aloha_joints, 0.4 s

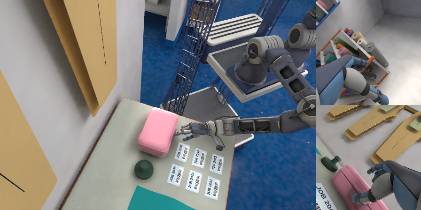R joints 11 80 -43 126 68 -51 31, 337 -599 79, -26 -73 -63, -20 -59 78, 41, tips 12 3 105, 13 75 105, 5 37 62, -9 34 55. L joints -23 -2 -1 128 0 -47 90, 670 -80 566, 51 -85 15, -84 -53 -11, 81, tips 13 10 103, 18 -89 104, 3 -89 105, -11 -90 102. Torso joints 631. Camera 670 -968 953, -48 33 -81, 45 89 9
[-0.393, -0.031, -0.017, 2.226, 0.002, -0.812, 1.566, 1.00, 0.013, 0.010, 0.103, 0.018, -0.089, 0.104, 0.003, -0.089, 0.105, -0.011, -0.090, 0.102, 0.200, 1.396, -0.744, 2.197, 1.191, -0.890, 0.534, 0.50, 0.012, 0.003, 0.105, 0.013, 0.075, 0.105, 0.005, 0.037, 0.062, -0.009, 0.034, 0.055, 0.631]

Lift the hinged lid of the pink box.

[-0.393, -0.031, -0.016, 2.226, 0.002, -0.813, 1.566, 1.00, 0.013, 0.010, 0.103, 0.018, -0.089, 0.104, 0.003, -0.089, 0.105, -0.011, -0.090, 0.102, 0.203, 1.406, -0.740, 2.190, 1.203, -0.893, 0.536, 0.50, 0.012, 0.003, 0.105, 0.013, 0.075, 0.105, 0.005, 0.037, 0.062, -0.009, 0.034, 0.056, 0.631]
